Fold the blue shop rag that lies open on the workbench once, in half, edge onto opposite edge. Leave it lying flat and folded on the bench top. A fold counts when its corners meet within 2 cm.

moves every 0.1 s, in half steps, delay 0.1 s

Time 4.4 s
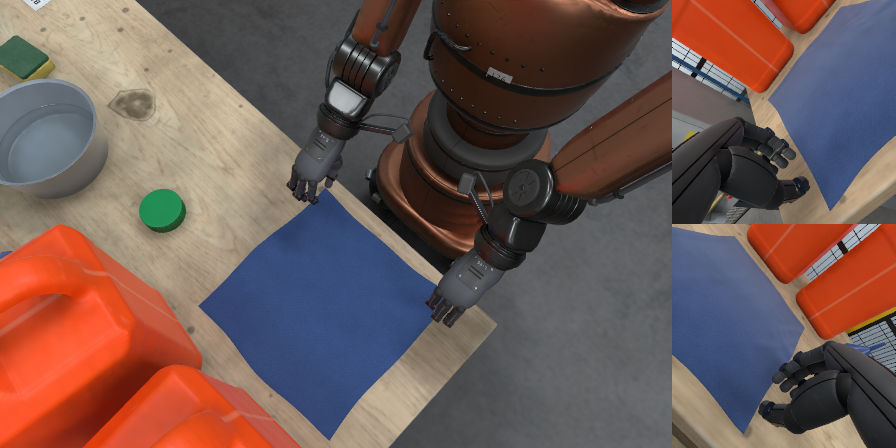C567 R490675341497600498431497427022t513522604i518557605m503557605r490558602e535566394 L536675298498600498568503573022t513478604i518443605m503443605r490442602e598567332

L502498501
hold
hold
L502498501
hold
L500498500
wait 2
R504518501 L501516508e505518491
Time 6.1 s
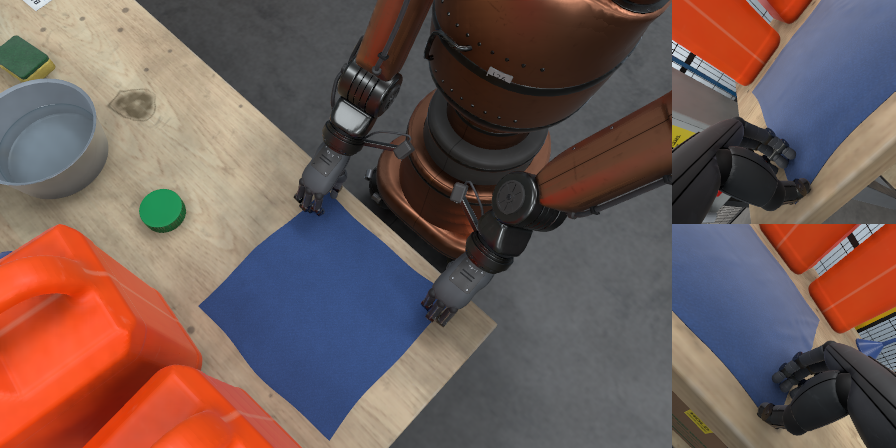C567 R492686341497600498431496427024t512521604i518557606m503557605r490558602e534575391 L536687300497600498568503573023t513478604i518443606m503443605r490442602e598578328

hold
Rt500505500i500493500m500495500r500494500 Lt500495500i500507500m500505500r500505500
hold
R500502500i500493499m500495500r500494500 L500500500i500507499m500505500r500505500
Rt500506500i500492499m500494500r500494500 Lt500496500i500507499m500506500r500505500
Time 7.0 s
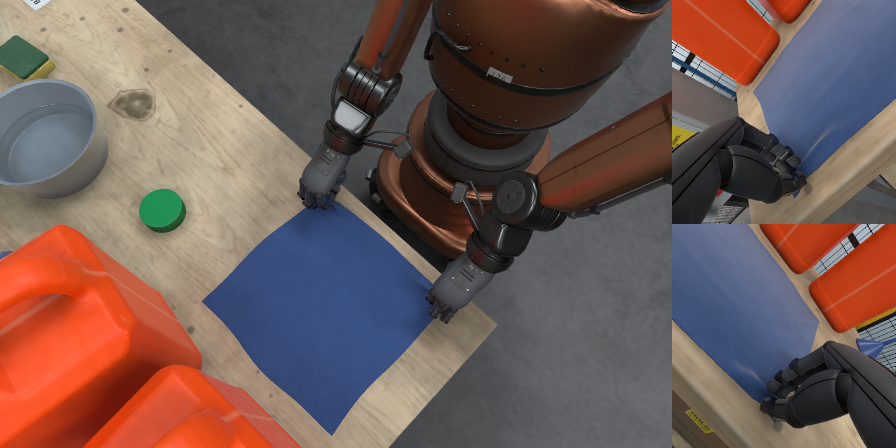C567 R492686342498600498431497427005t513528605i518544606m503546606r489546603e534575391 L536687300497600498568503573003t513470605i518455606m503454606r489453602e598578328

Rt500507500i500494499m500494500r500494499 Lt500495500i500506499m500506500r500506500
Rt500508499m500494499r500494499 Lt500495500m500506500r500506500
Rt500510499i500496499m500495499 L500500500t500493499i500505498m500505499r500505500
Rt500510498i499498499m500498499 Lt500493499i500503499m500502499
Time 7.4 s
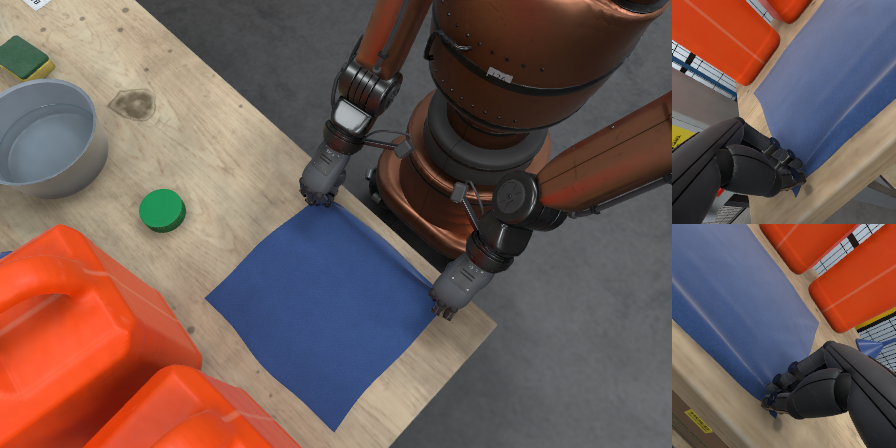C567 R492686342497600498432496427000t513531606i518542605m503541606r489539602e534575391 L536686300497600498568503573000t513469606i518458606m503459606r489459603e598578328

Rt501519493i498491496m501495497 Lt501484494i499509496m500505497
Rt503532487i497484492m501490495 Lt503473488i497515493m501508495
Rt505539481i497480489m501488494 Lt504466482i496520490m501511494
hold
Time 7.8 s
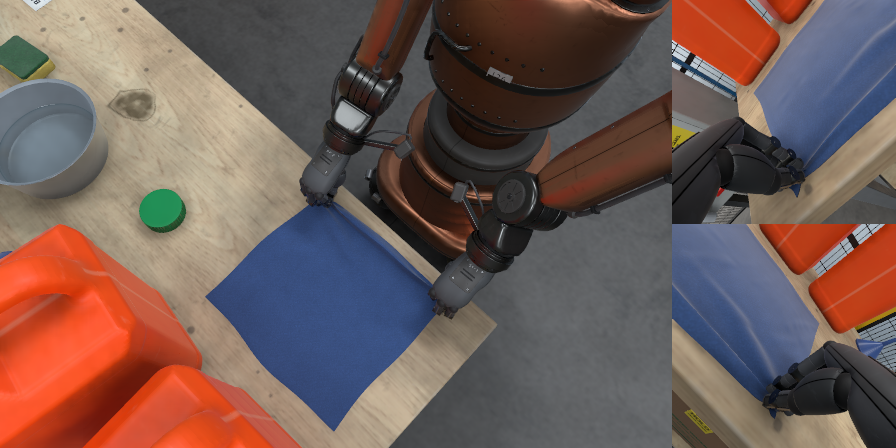C567 R492686341497600497432496427000t513533606i518542605m504540606r489538602e535575391 L536687301497600498568503573000t512467605i519459605m504459606r489461603e598578328

Lm501511494
Ri496479489
hold
Lt505467482m502511494
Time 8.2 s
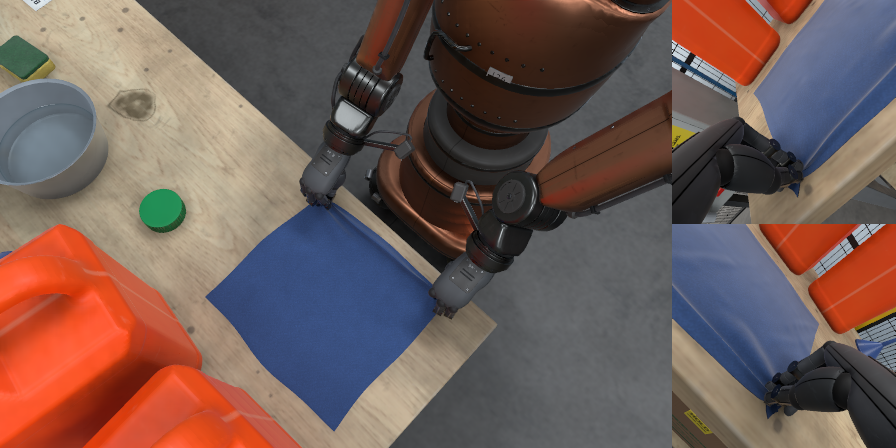C567 R492686341497600497432496427000t513535606i519543606m504540606r489538602e535575391 L536686301497600498568503573000t511466605i518461604m502460606r489461603e598578328

hold
R499500502 L501498498
R499498502 L500494500
R499488502 L500486500
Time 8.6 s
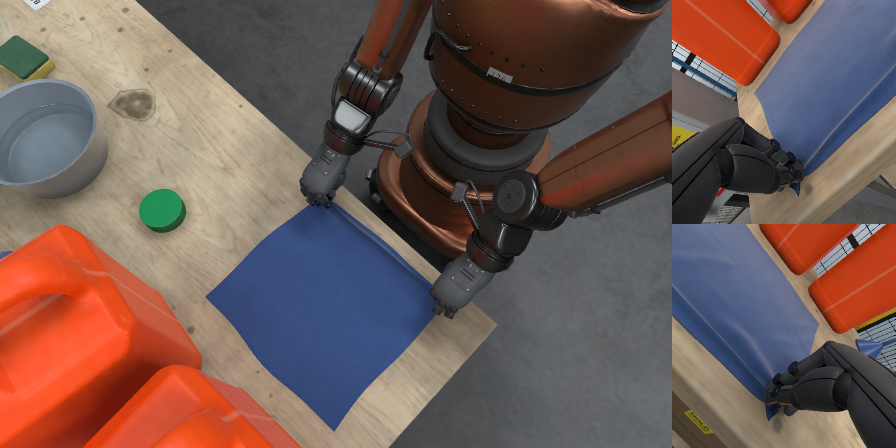C567 R492686341497600497432496427000t513535606i519543606m504540606r489538602e535575391 L536686301497600498568503573000t512466605i518461605m503459606r489461603e598577328

R500472503 L499472502
R509456508 L505456509
R518444515 L515446520
R531444529 L526444532
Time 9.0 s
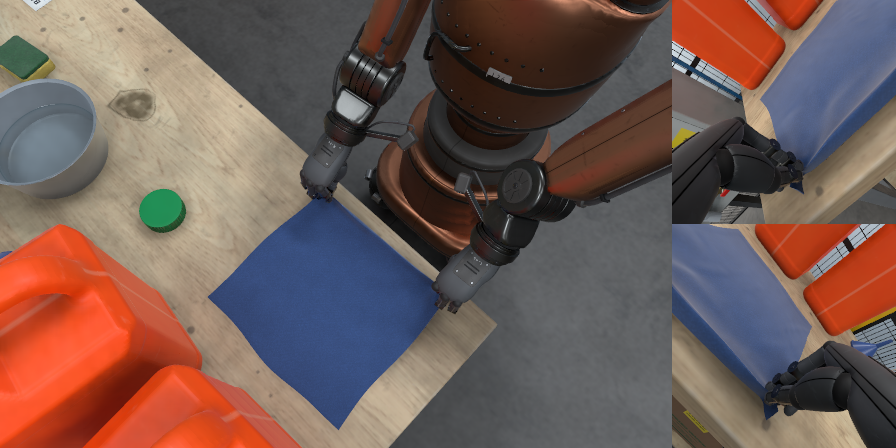C567 R494678343497600498431496427000t513536606i519543606m504541607r489538602e537567394 L537678302497600498568503573000t512465605i518461605m503459606r489461603e600569330

R540450539 L535450542
R541462542 L539464543
R538476539 L536476541i497518490m501512493
R523488525 L522486526
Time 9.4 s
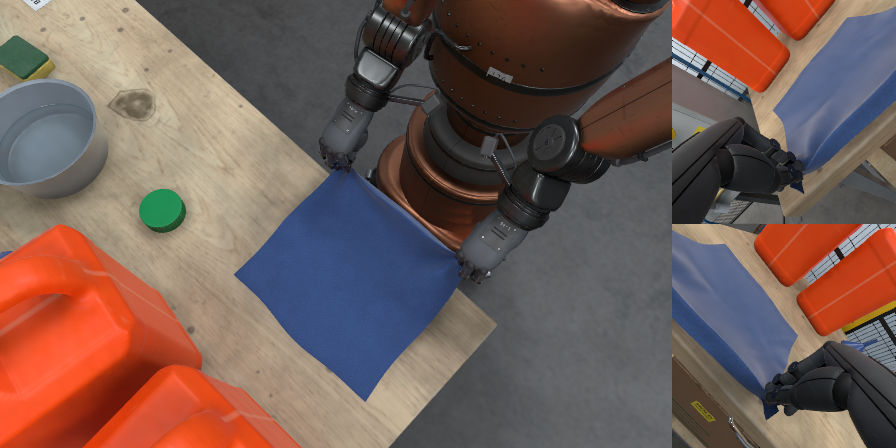C567 R502669351497600497431496427000t512535606i518542606m504540607r489538602e542556398 L545669311497600498568504573000t512465605i518461605m503459606r489461603e606559333

Le510496501
L500500500
R498498499
R500498500
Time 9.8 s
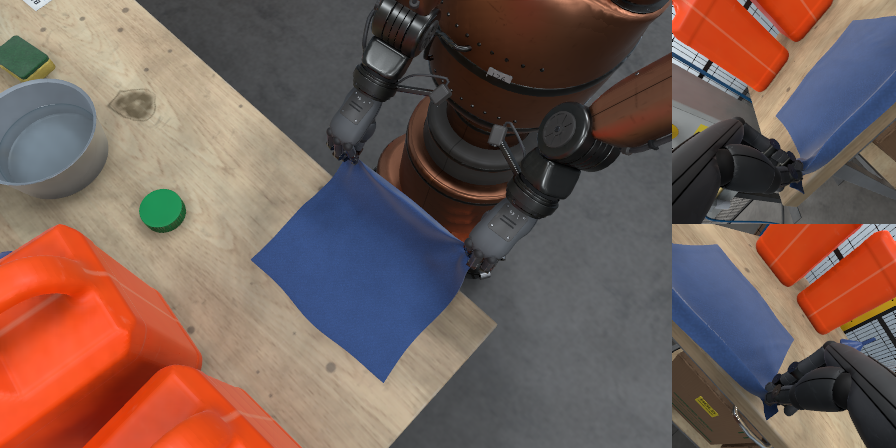C567 R503669352497600498431497427000t512535606i518542605m504541607r489538602e543555398 L546669312497600498568503573000t511465605i518460605m503459606r489461603e608559333

hold
hold
R483488483500498500500 L484488484
R466478463 L467478465
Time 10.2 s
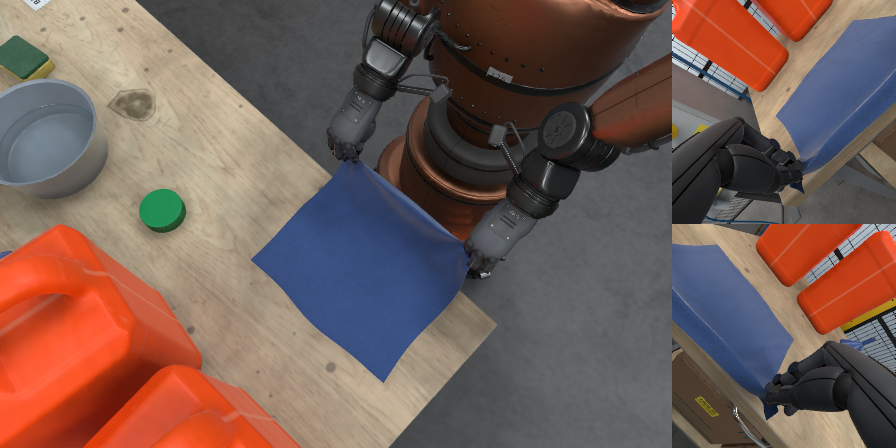C567 R502668351497600498432496427000t512535606i518542606m504541607r489538602e542555398 L545668311497600498568503573000t511465605i518460605m503459606r489461603e607559334

R449482449 L450480448
R439490439 L441490437500498500500
R435508435 L437506435
R437526435 L439524436
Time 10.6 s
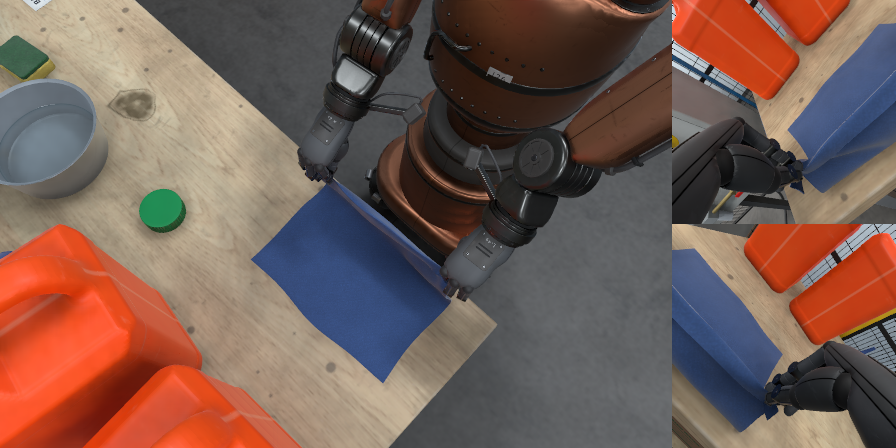C567 R489666338498600498432497427000t512535606i518542605m504541607r489538602e537561396 L533666298498600498568503574000t511465605i518460605m503459606r489461603e596560335

R442540438 L444540440
R444548442 L447550442
R447554445 L450556445
R448556446497498500500 L451554446497498500500
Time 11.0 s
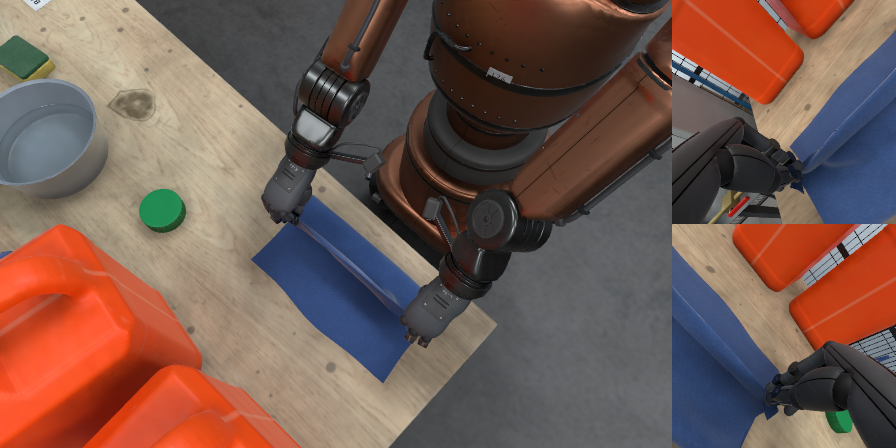C567 R479675327498600498432497427000t512535606i518542605m504541607r489538602e531575393 L523675287498600498568503574000t511465605i518460605m503459606r489461603e585570335

R458544460 L461542457
R471528473 L472526471
R486512486 L486510486499500502500
hold
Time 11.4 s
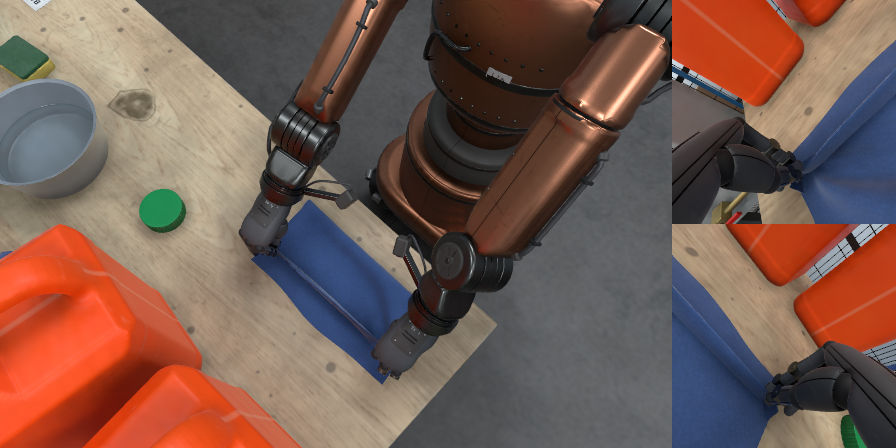C567 R471684319498600498433497426000t512535606i518542605m504541607r489538602e525596392 L515684279498600498567503574000t511465605i518460605m503459606r489461603e571586339

hold
hold
L500500500
hold
Rt504532484i497481491m501490494r500502501 Lt505471485i498516492m501510494r500499500
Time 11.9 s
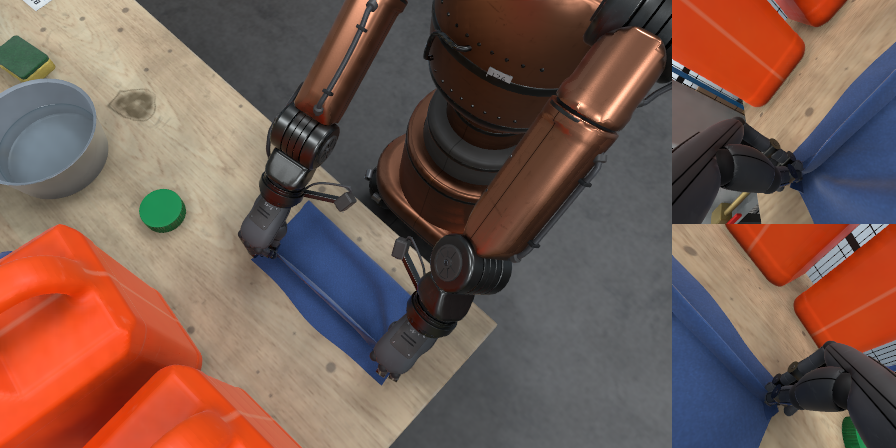C567 R471684319498600497433496426000t512535606i518542605m504541607r489538602e525596392 L515684278498600497567504574000t511465605i518460605m503459606r489461603e571586339

Rt502515493i499497498m500501497r499510502 Lt503487494i499503498m500499498r499491501
Rt501493499i500512501m500510498r499516501 Lt501508499i500486501m500486499r499483501
Rt501483499i499518500m501517500r500517500 Lt501517501i501481501m500485500r500483500
Rt501479499i499518498m501515499 Lt501521500i500481499m501487499
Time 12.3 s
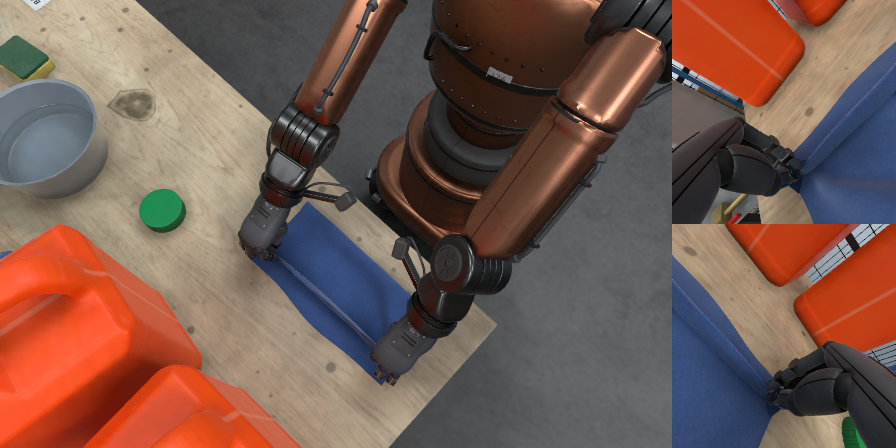C567 R471684319498600497433496426006t513532604i518551606m503549605r489552603e525596392 L515684278498600497567504574007t512469604i518450606m503449605r489448603e572586339

Rt500485500i499511499m501513500r501507499 Lt500514501i500488500m500490500r501493499
Rt500494500i500504500m500506500r501506499 Lt500505500i499496500r500495499
hold
Ri500499500 Lm500499500
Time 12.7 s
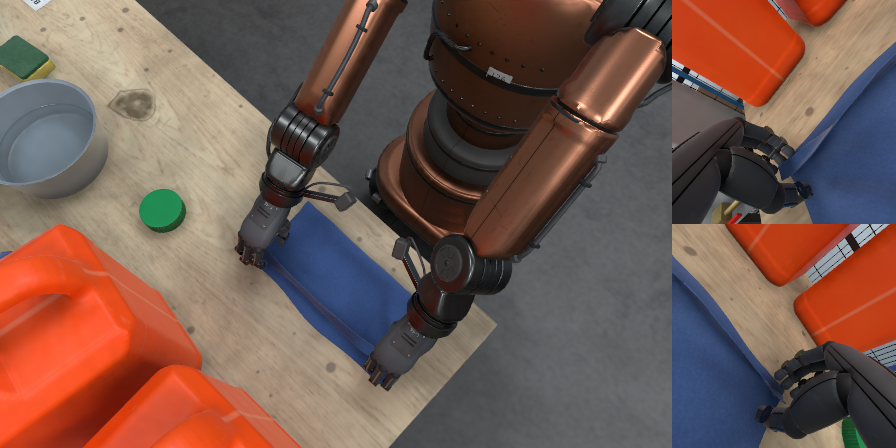C567 R471684319498600497433496426032t513517604i517562605m503561605r490560602e525596392 L515684278498600497567504574031t512482605i517439606m503439605r489440602e572586339

Ri500499500 Lr500499500
R500496500 L500496500
R500490500499500502500 L500490500499500502500
R494490495495500506500 L497492495496500505500
R485502487489500509500 L490504484491500508500
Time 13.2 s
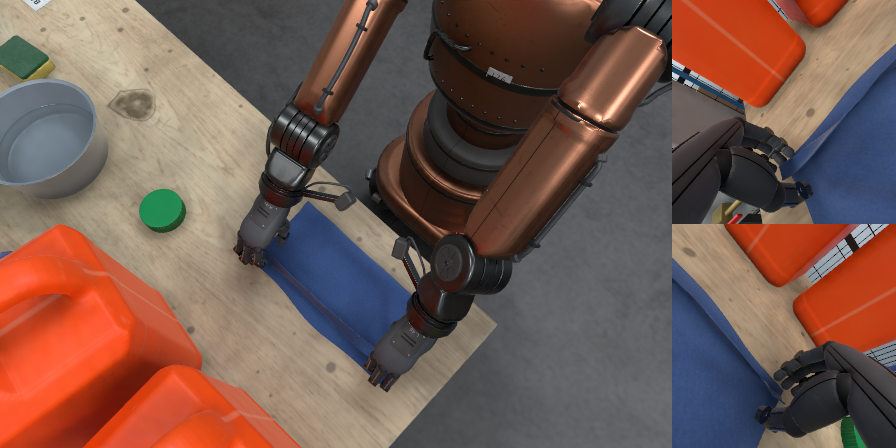C567 R470683319497600497433496426031t513517605i517561605m503561605r490561602e525595392 L515683278497600497567504574030t512482605i517439606m503439605r489439602e572585339

R477512478488500511500 L482510475488500511500
R469510474489502509500 L477506468488500511500
R471502476491502508500 L479504469491500508500
R478500479 L482502477
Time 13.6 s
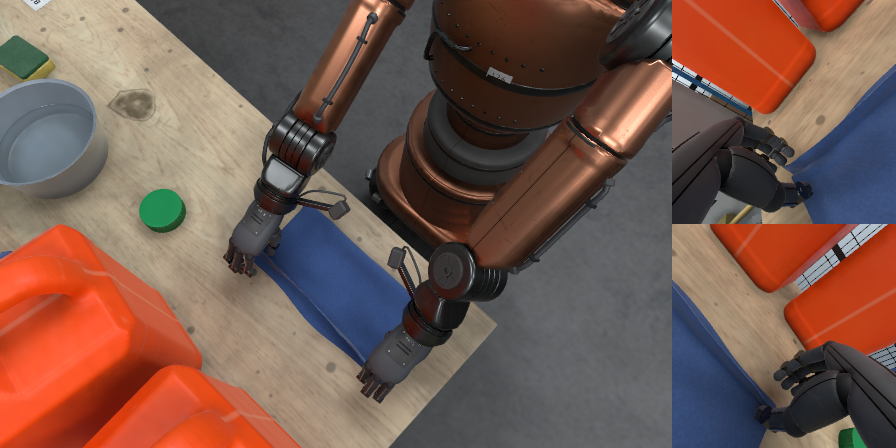C567 R465684313490599489433485427031t513517605i517561605m503561605r490562602e524605392 L510684272490599489566515573030t512482605i517440606m503439605r489439602e576594335

R487504487 L486502486497500503500
R495510493 L490506494
R498510499 L498510499
L500504500
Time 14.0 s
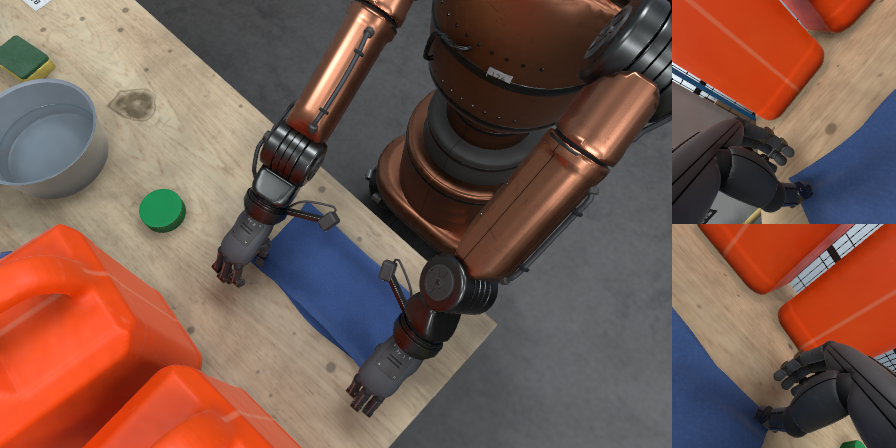C567 R462685311488599487433483427031t513517605i517561605m503561605r490562602e522613394 L508685270488598487566517573030t512482605i517440606m503439605r489439602e574597336

Rt500501500
hold
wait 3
L498502499t500500499
L498504499
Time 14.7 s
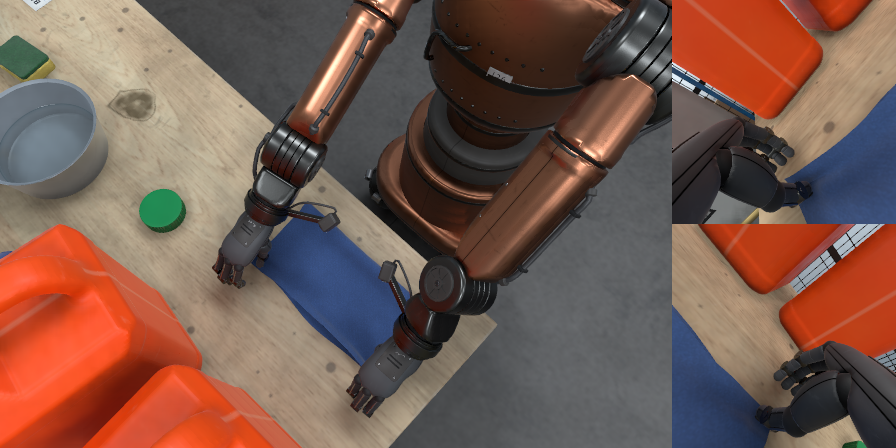C567 R462685311488598487433483427030t513518604i517561605m503561605r490562602e522614395 L508686270488598487566518573030t513482605i517440606m503439605r489439602e574598336

hold
hold
hold
R500482503t499500500 L502480501
R505460507 L505458507
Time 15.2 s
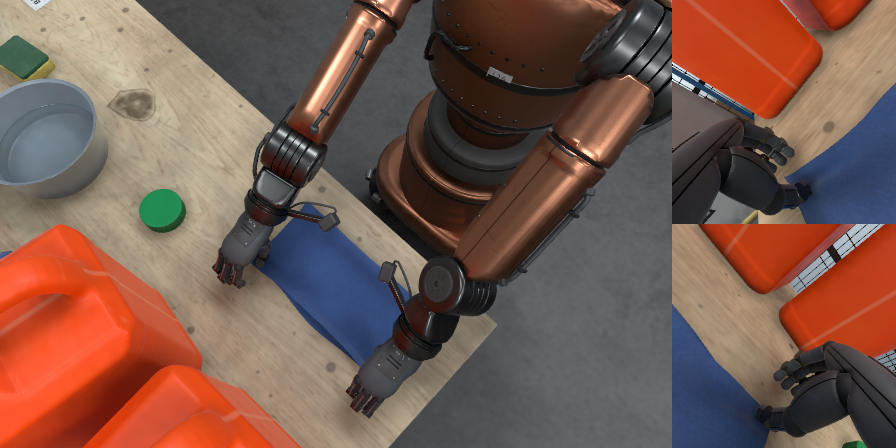C567 R462685311488599487433483427030t513518604i517561605m503561605r490562602e522611394 L508686270488598487566517573030t512482604i517440606m503439605r489439602e574597336

R517438517 L517438517t500501501
R531426529 L528428529t500500501e549414481
R540422539500498500500t501500500 L538420539e558406486
R548426548 L544424550e562406495
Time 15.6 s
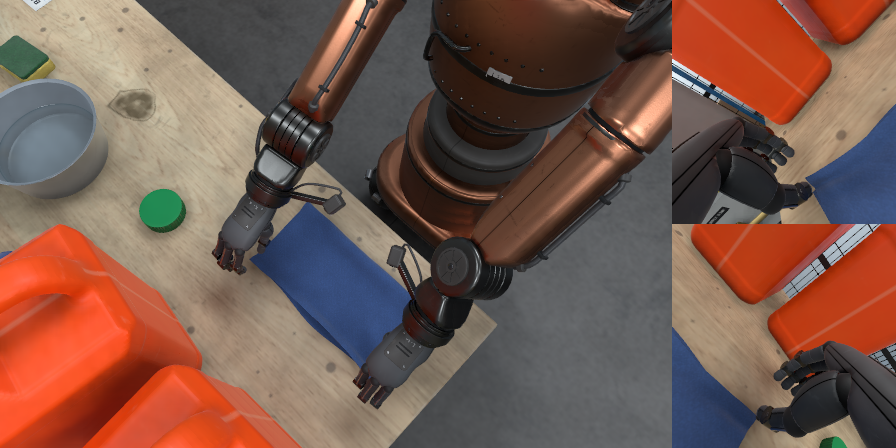C567 R465674314488598487433482428030t512518604i517561605m503561605r490562602e526592391 L511674273488598487566518573030t512482604i517440606m503439605r489439602e580584333

R547438550 L543436552501500498500e557420501
R541452545 L538452545
R525474529 L527474527
R508490512 L509490511
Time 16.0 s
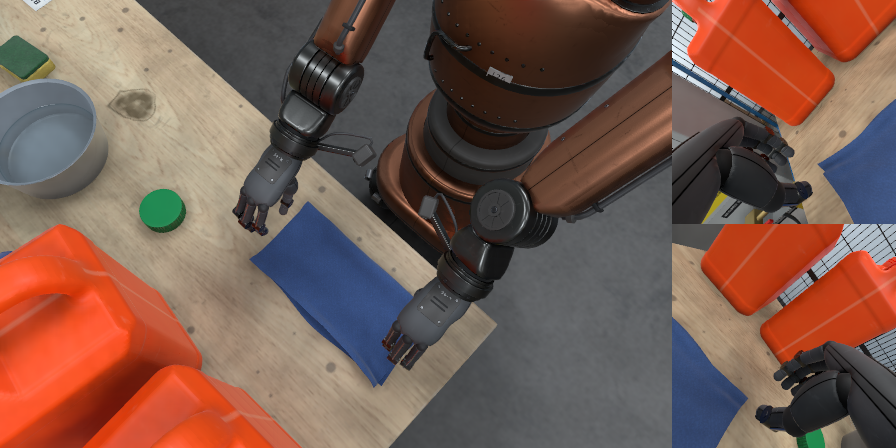C567 R475660324488598487434482427030t513518604i517561605m503561605r490562602e531569395 L520661283488598487566518573030t512482605i517440606m503439605r489439602e593567333

hold
R497500500
Lt500502500i500498500m500499500r500498500
L491506505501502498500t500514500i500487500m500487500r500488500
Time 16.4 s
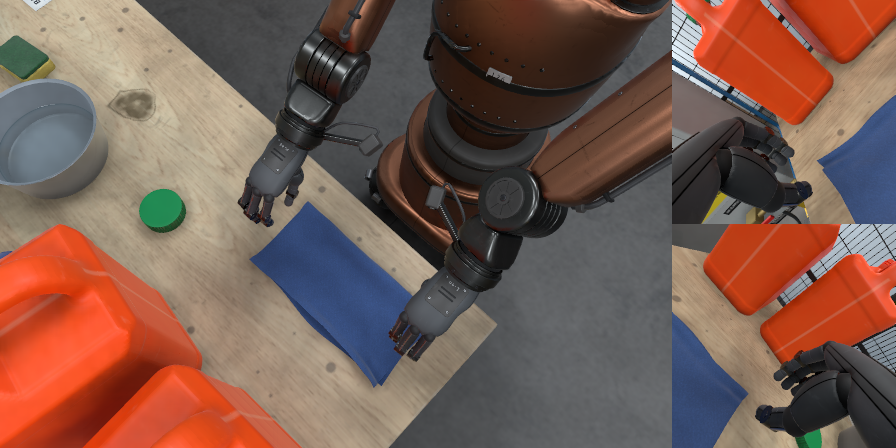C567 R476659325488598487434483427030t513518604i517561605m503561605r490562602e532566395 L521660284488599487566517573030t512482605i517440606m503439605r489439602e594565333

L474518512503506497500t500519500i500481500m500481500r501485501
L456530518504508495500r500485500
L446538520505510494500r500490500
L444544523506512492500
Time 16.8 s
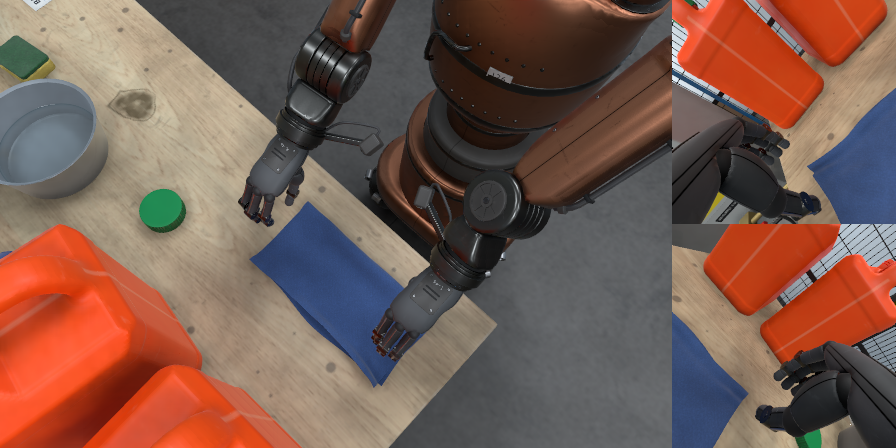C567 R476659325488598487434483427030t513518604i517561605m503561605r490562602e532566395 L514664287491599490570514570065t512499605i517422606m503422606r490424603e584570336

L447550523508510494500
L452554520508510494500
L457558517506512492500
L464550514505510494500
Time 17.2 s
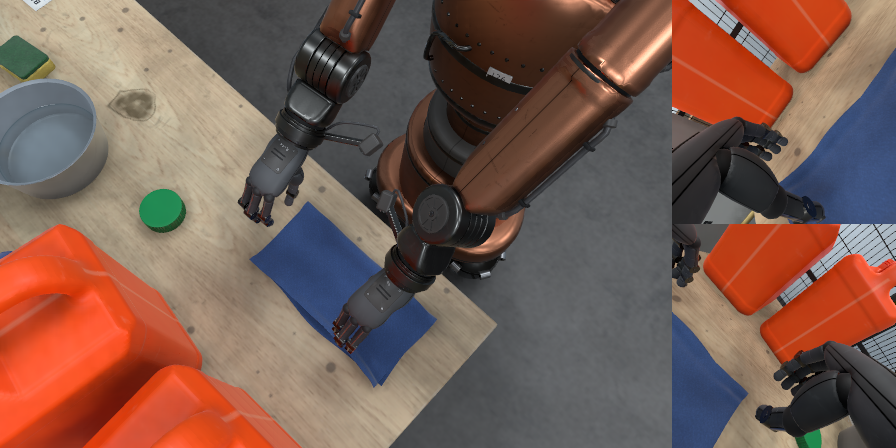C567 R476659325488598487434483427030t513518604i517561605m503561605r490562602e532566395 L504676292496600497576506565068t512501605i517420606m503420605r489420603e568580343

L474538512504508495500
L485522506
hold
hold
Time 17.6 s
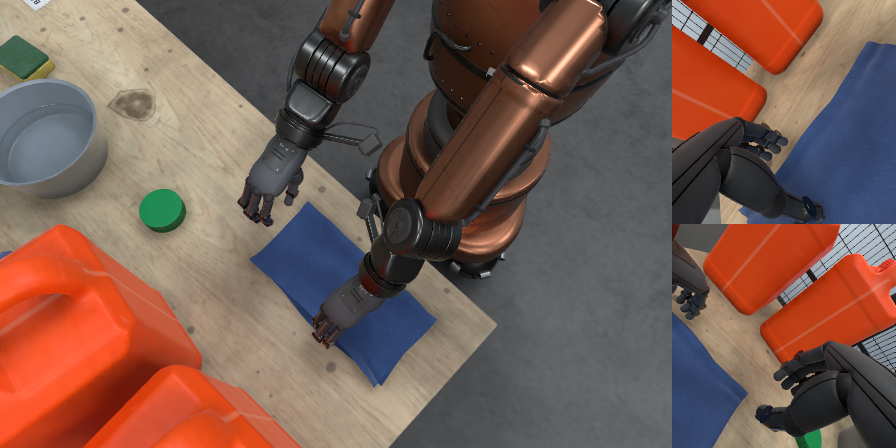C567 R476659325488598487434483427030t513518604i517561605m503561605r490562602e532566395 L499683294499600499579502561068t512501605i517420606m503420605r489420602e562586347

hold
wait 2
L502498501
hold
hold
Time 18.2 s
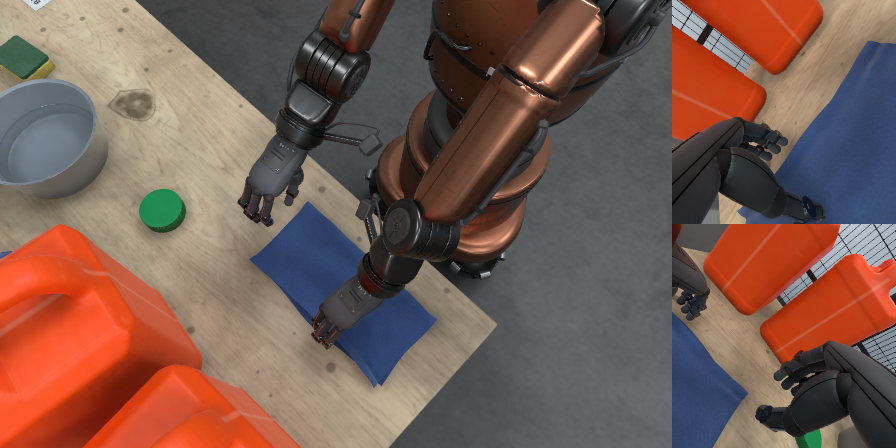C567 R476659325488598487434483427030t513518604i517561605m503561605r490562602e532566395 L499683294498600499579502561068t512501605i517420606m503420605r489420602e562586347

L503508503501500498500
L505516504
L503520503
L502518501
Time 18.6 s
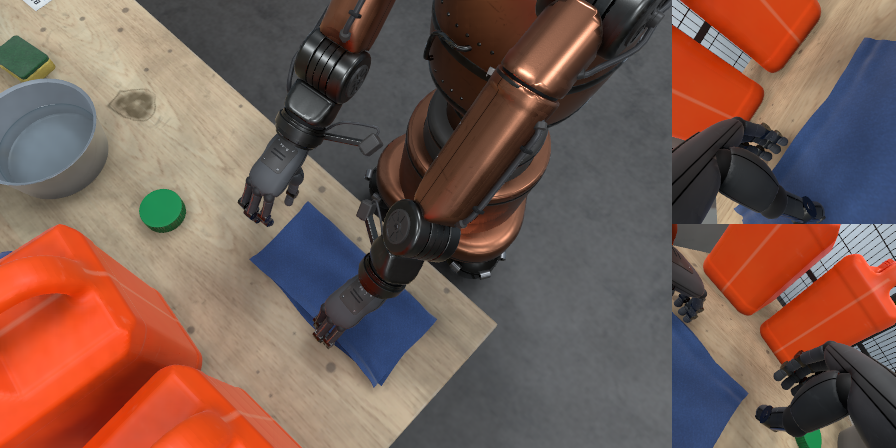C567 R476659325488598487434483427030t513518604i517561605m503561605r490562602e532566395 L499685294499600500579501561068t512501605i517420606m503420605r489420602e562588347

L502510501
L500502500
hold
hold
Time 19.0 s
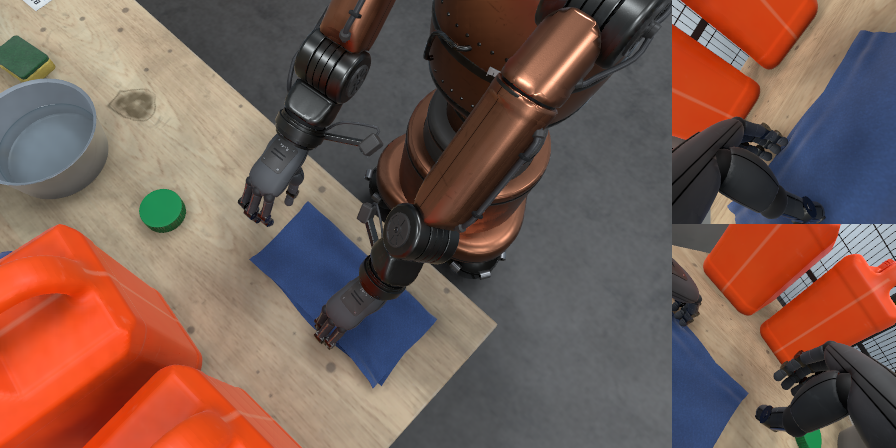C567 R476659325488598487434483427030t513518604i517561605m503561605r490562602e532566395 L500687294499600500579501561068t512501605i517420606m503420605r489420602e562589346

hold
Lt499507499
Lt499509499
hold
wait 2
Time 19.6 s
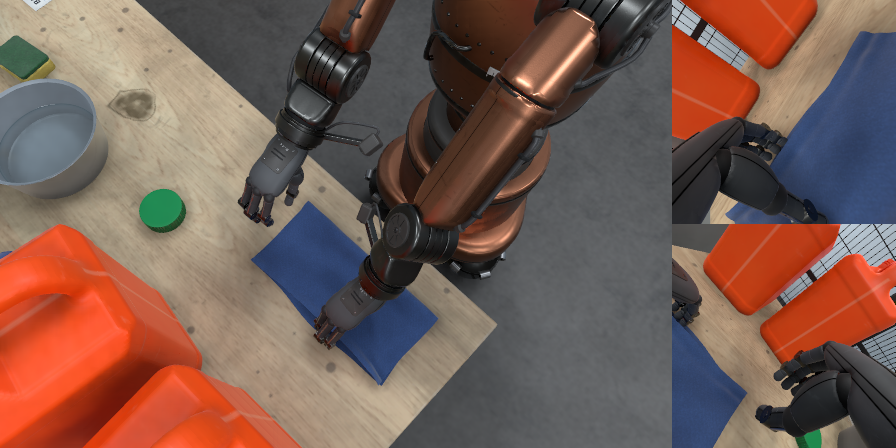C567 R476659325488598487434483427030t513518604i517561605m503561605r490562602e532566395 L499687294499600500579501561076t511509604i517420606m503420605r489420602e562589346

hold
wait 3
L502486501
L504466501
L514438499497496503500
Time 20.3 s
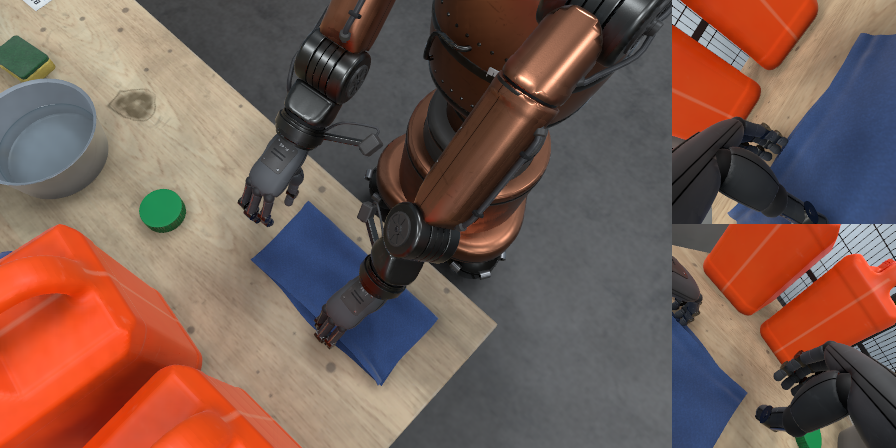C567 R476659325488598487434483427030t513518604i517561605m503561605r490562602e532567395 L500685294499600500579501561077t511510603i517420606m503420605r489420602e562588346

L531420500494490508500
L551412501492486509500
L561416502492488509500
L558430502492490509500e595446467
